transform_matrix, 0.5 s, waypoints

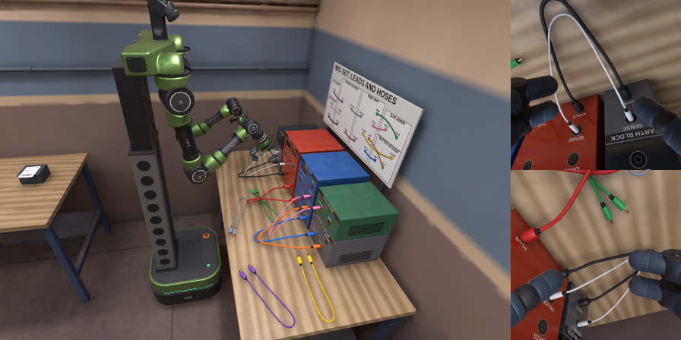R 493 -96 268, 6 19 -98, -95 31 0, 50, tips 0 -34 131, 12 33 132, -12 33 132. L 461 228 258, 24 -14 -96, 50 87 -1, 60, tips 0 39 137, 12 -38 138, -12 -38 138. Base. Camera 155 -1312 1061, 20 80 -56, 98 -21 4
right matrix: -0.306 -0.950 0.064 0.493 -0.930 0.313 0.192 -0.096 -0.203 -0.001 -0.979 0.268; gripper: 0.050; thumb: 0.000 -0.034 0.131; index: 0.012 0.033 0.132; middle: -0.012 0.033 0.132
left matrix: -0.833 0.499 0.240 0.461 0.478 0.867 -0.144 0.228 -0.279 -0.005 -0.960 0.258; gripper: 0.060; thumb: 0.000 0.039 0.137; index: 0.012 -0.038 0.138; middle: -0.012 -0.038 0.138
base: 0.000 0.000 0.000

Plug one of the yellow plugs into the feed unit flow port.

right matrix: -0.306 -0.950 0.064 0.493 -0.929 0.313 0.196 -0.098 -0.206 0.000 -0.978 0.268
left matrix: -0.833 0.499 0.240 0.461 0.479 0.867 -0.140 0.226 -0.278 -0.002 -0.961 0.258; thumb: 0.000 0.038 0.137; index: 0.012 -0.037 0.138; middle: -0.012 -0.037 0.138
base: 0.002 -0.097 0.000
